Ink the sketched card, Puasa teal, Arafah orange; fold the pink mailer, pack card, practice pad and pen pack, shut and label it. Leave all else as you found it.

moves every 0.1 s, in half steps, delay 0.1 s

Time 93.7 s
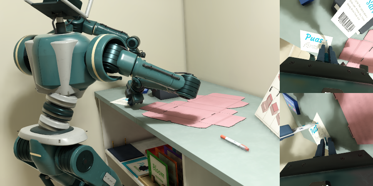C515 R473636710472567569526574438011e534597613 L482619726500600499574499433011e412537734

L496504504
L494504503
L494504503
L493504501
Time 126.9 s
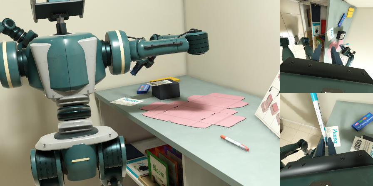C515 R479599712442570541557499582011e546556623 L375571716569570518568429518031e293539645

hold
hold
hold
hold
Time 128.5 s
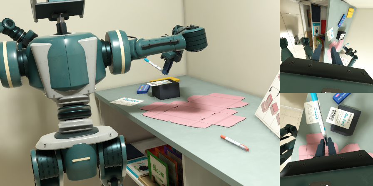C515 R521601707467590530562497578011e544552616 L375571716569570518568429518031e293539645

R581502492489504483500
R581504495490504484500
R579506493489504486500
R581504495490504484500
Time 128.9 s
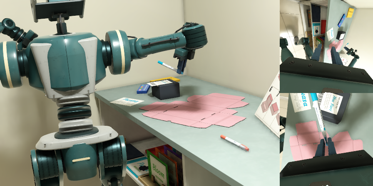C515 R539602706478595523564496577011e544549618 L374571716569570518568429518031e293539645

R581504498490504484500
R582506499490504484500
R578510503490502484500
R575514506492502486500
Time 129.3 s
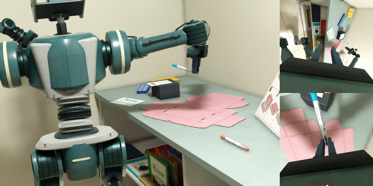C515 R557604706490598516565495575011e545547623 L375571716569570518568429518031e293539645

R575520512493504487500
R573524519492504488500
R569528529493502490500
R563528537496502490500
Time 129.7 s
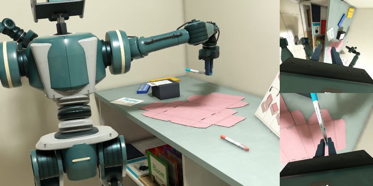C515 R573609710498599510566494574011e548549634 L374571716569570518568429518031e293539645

R556532544497502491500
R550534549497502494500
R547538549497502494500
R546540548
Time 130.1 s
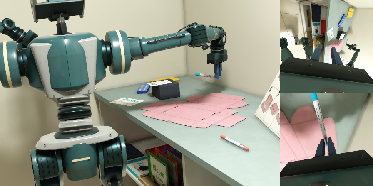C515 R584617720503600507567493574011e549554649 L374571716569570518568429518031e293539645

R541542543499500496500
R537542539499500496500
R526542530
R518540522
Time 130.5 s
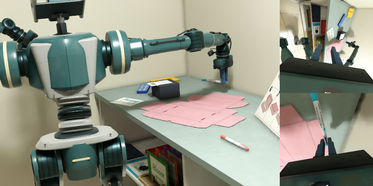C515 R592626728504600506567493574011e547561663 L375571716569570518568429518031e293539645

R512536513
R508534509
R506530506
R504522504
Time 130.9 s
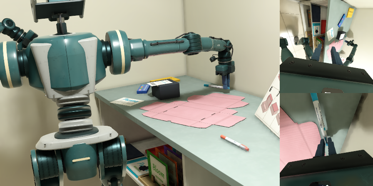C515 R594634730505600506567492574011e546565668 L374571716569570518568429518031e293539645

hold
hold
R500500500
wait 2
R500502500
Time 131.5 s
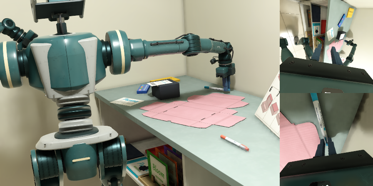C515 R595635730505600506567492574011e545565669 L375571716569570518568429518031e293539645

R500504500
R499506501
R497508500
R499508501
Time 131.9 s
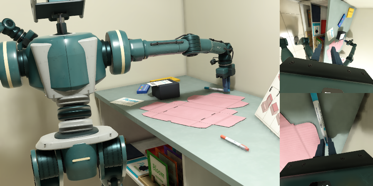C515 R595636730505600506567492574011e545565670 L375571716569570518568429518031e293539645

R500506500
R500508500
R501510499
R500508500499500501500
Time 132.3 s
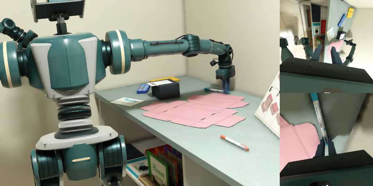C515 R595638730505600506567492574011e545566670 L374571716569570518568429518031e293539645

hold
R501504501
hold
hold
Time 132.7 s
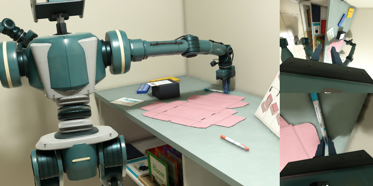C515 R595638730504600506567493574011e545567671 L374571716569570518568429518031e293539645

R500504500499500499514
R500504500499500499508
R501504501500500500500
hold
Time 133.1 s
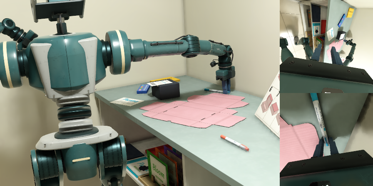C515 R595639730505600505567493574019e545567671 L374571716569570518568429518031e293539645

R500500500
hold
hold
R500494500
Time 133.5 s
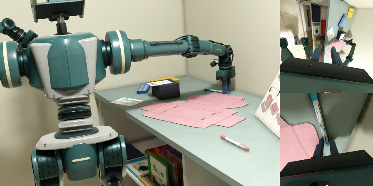C515 R595639730505600506567493574019e545567671 L374571716569570518568429518031e293539645

R499486499
R499476499
R497470497
R497468497
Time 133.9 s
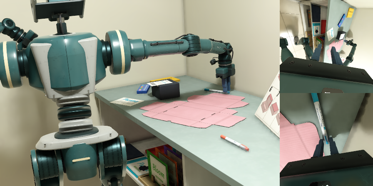C515 R594634730505600506567493574019e546565669 L374571716569570518568429518031e293539645

R496466493500500500514
R486462486
R477458475
R466458464
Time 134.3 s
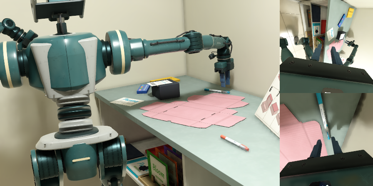C515 R591626727505600506567492574033e548560661 L375571716569570518568429518031e293539645

R457462455e510468424
R454468452
R455470449499498501500
R453474448499494501500
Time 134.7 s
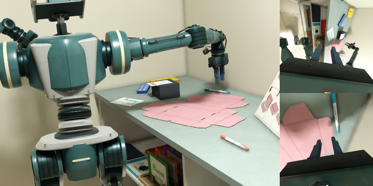C515 R582618716505600506567492574033e549553645 L375571716569570518568429518031e293539645

R452478449500492503500
R450482448498490504500
R450484448497488503500
R449490449497486503500
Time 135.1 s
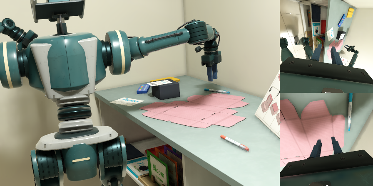C515 R571614705504600505561493579033e547547631 L375571716569570518568429518031e293539645

R446496449497484503500
R446496449497484503500
R448492448497484503500
R448490445497482503500
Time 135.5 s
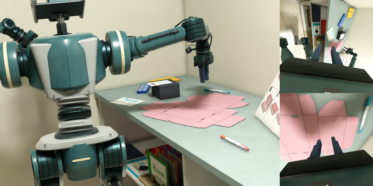C515 R559612693502600504551495586033e543543619 L375571716569570518568429518031e293539645

R448492445497482503500e476494446
R449492446497482503500e474496447
R450494448497484503500e473494451
R448494448497484503500e470494451
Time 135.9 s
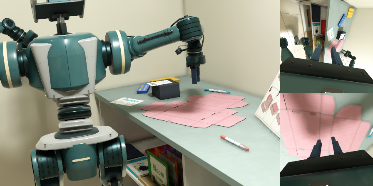C515 R548610681501600502539498592033e537541607 L375571716569570518568429518031e293539645

R449494449496484501500e469498453
R461496459497486500500e477520458
R472496471499490501500e494578462
R485498484e503586477
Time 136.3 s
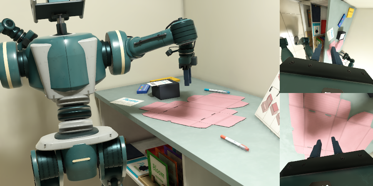C515 R539609672500600501530499596033e532549597 L374571716569570518568429518031e293539645

Re504544496
hold
R500500500
hold
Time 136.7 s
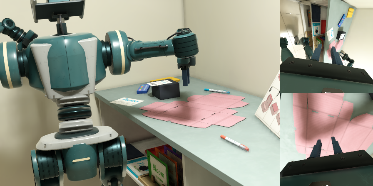C515 R538609672500600501529500596033e532554596 L374571716569570518568429518031e293539645

R500500500 B500500496
B501501488
B502502477
B504503466
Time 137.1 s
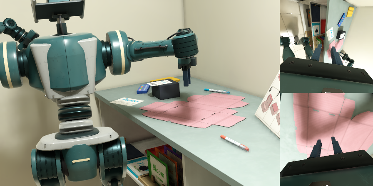C515 R539609667500600500533500594033e531554592 L378571718569570515569429516031e294539650

B505504457
B505505448
B505505440
B506506433
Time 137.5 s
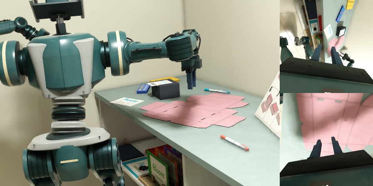C515 R543609650500600501547500588033e523554577 L391571725571570504570429505031e298539671

B507506429
R500500500500498500500 B508507425
R500500500 B508507422
B508507422
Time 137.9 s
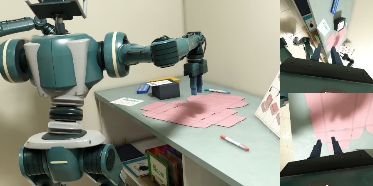C515 R544609624500600501565500576033e508554557 L413571732570570488569429489031e310539700

B508506423
B508506426
B507506430
B506506435
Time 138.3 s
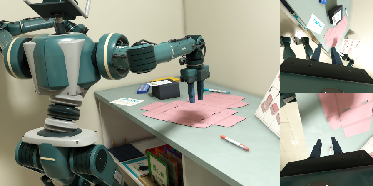C515 R538609598500600501581500559033e488554541 L436571733565570472565429473031e328539726

B505505443
B505504451
B504504460
B503503470
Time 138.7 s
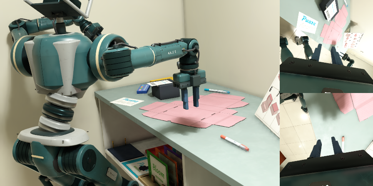C515 R532609582500600501589500545033e473554533 L451571731560570463560429463031e343539740

B502502480
B501500491
hold
hold
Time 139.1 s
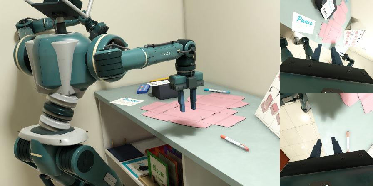C515 R530609578500600501591500542033e469554532 L455571730559570460559429461031e348539743

hold
hold
hold
R512504492
R527508482
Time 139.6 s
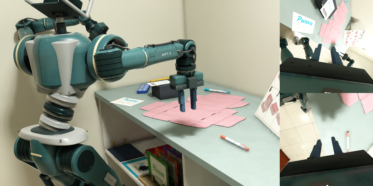C515 R530609578500600501591500542033e470554532 L454571730559570460559429461031e348539743

R543512473
R553514466
R558514462500502500500
R556514463e534510504
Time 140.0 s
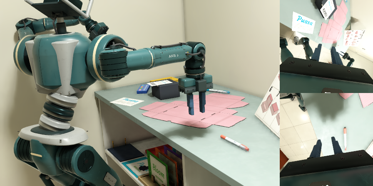C515 R538612572500600501591500542033e474554532 L454571730559570460559429461031e348539743

R556514463e535512505
R555516462e534508506
R556516463e538506508
R557516465499502499500e539506509
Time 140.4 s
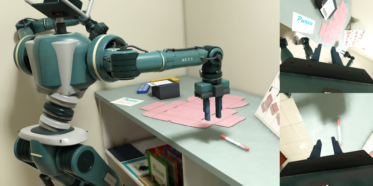C515 R552615563499600501591500541033e484557534 L454571730559570460559429461031e348539743

R553520466e538506511
R547526469e535510511
R542528477
R536532482
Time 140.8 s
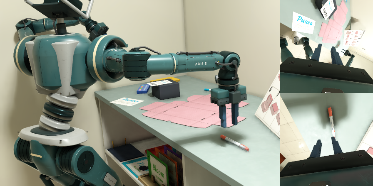C515 R563620556500600501591500541033e492558536 L454571730559570460559429461031e348539743

R533536485
R530536488
R524528488
R519520491
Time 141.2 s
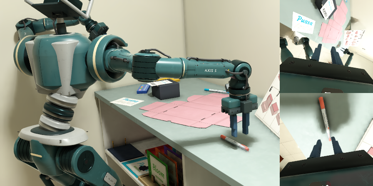C515 R570628553500600501591500541033e498561539 L455571730559570460559429461031e348539743

R510510496
hold
hold
R501504499500500500490
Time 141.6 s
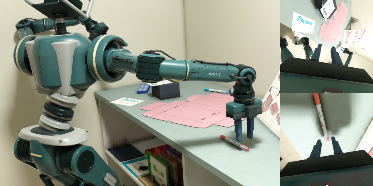C515 R572630552500600500591500541033e500561539 L454571730559570460559429461031e348539743

R501510499
R503518500
R503520497
R503522497
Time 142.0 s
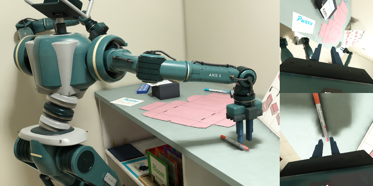C515 R573633551500600500591500541023e501562540 L454571730559570460559429461031e348539743

R503520500
R501516501
R501510501
R500510500
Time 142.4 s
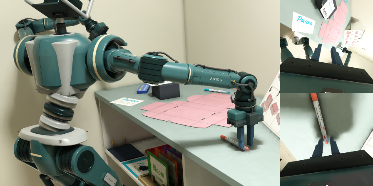C515 R573637551500600500591500541023e502563540 L455571730559570460559429461031e348539743

R500510500
R500508500
R500506500
hold
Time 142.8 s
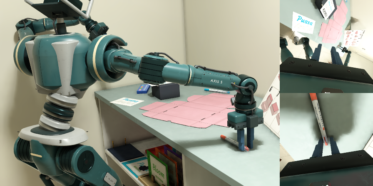C515 R573639551500600500591500541023e502563540 L455571730559570460559429461031e348539743

hold
hold
R500500500500498500476
hold
hold
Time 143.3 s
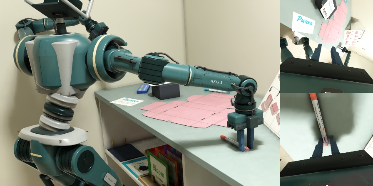C515 R573639551500600500591500541015e502563540 L455571730559570460559429461031e348539743

hold
hold
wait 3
R500488503
R497474506
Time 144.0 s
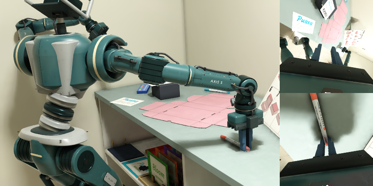C515 R573639551500600500591500541011e502563540 L455571730559570460559429461031e348539743

R496460507
R496450510
R491444520e489492494
R482446531501500501500e485494493
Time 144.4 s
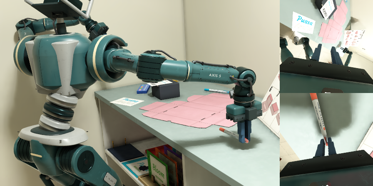C515 R572629553500600500591500541011e499560539 L455571730559570460559429461031e348539743

R472454549504498504500
R462464567506494506500
R456476581507494507500
R451484588507494507500
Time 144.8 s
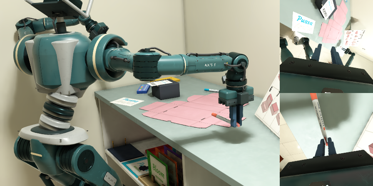C515 R565619566498600503590501544011e496558538 L455571730559570460559429461031e348539743

R451484591507494507500
R452484592510494507500e504508502
R451484594510494507500e508510503
R451484591510492507500e514506506
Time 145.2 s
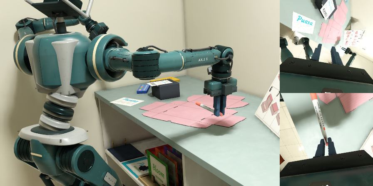C515 R555616586492599508588503548011e497559538 L454571730559570460559429461031e348539743

R451484591510492507500e520504509
R450486589508494509500e527504513
R451488591508494509500e534504518
R451488591510492507500e539508521
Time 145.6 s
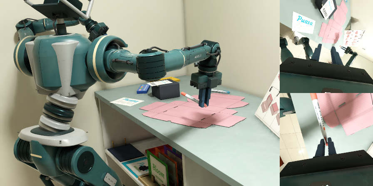C515 R544613605487598513585504553011e503560541 L454571730559570460559429461031e348539743

R452488592510492507500
R454490594510492507500
R451492591511492509500
R451488588511492509500
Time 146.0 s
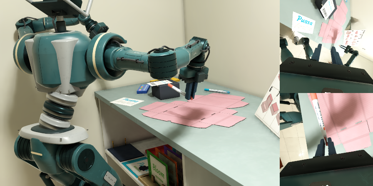C515 R533610626480596519581505558011e513561548 L454571730559570460559429461031e347538743

R450488586511490509500e550510544
R448490588511490509500e551512551
R450494589512490510500
R450496589512490510500
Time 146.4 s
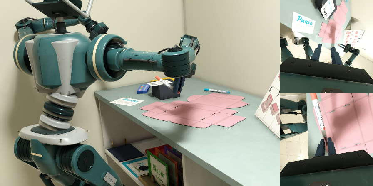C515 R522608645472593525576505564011e525562559 L455571730559570460559429461031e348539743

R448496588512490510500
R447494589514490512500
R448494588514490512500
R450496589512490510500
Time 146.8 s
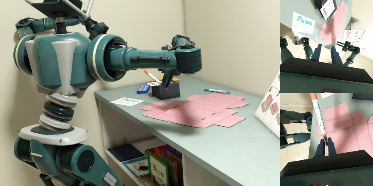C515 R510607665462587531571505571011e535563575 L455571730559570460559429461031e348539743

R450498589514490509500
R450500589515488510500
R450500589514488512500
R451498591514490512500e516508590
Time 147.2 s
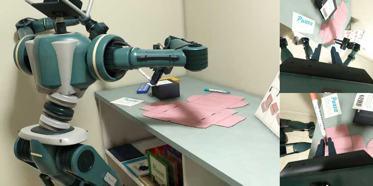C515 R499606684453581535564504577011e542566594 L454571730559570460559429461031e348539743

R450496592515490510500
R448494588514490509500
R451490579511492509500
R454484568510494507500
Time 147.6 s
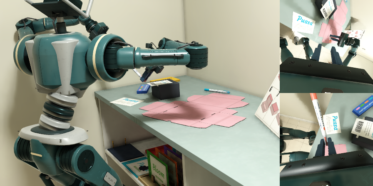C515 R487605704444573538557501582011e543568614 L455571730559570460559429461031e348539743

R461480549e494494555
R470478532
R477480519503500500500
R484486512
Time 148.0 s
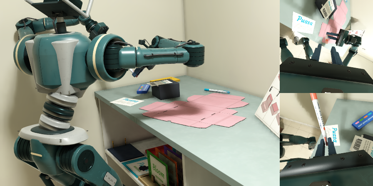C515 R479601713441571539555500583011e542567623 L454571730559570460559429461031e348539743

R491492505
hold
hold
hold
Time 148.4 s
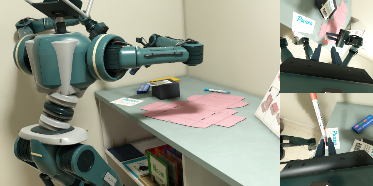C515 R477599715441570540555499583011e541567624 L455571730559570460559429461031e348539743

L506506497
L511514495
L517522489
L522526485
L524530482
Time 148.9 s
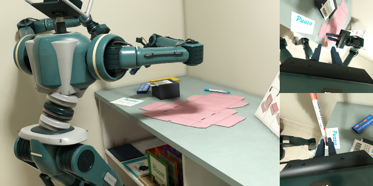C515 R477599715441570540555499583011e541567624 L457574728559570460559429461031e351539744

L523530484
L523530486
L526528486
L526530486
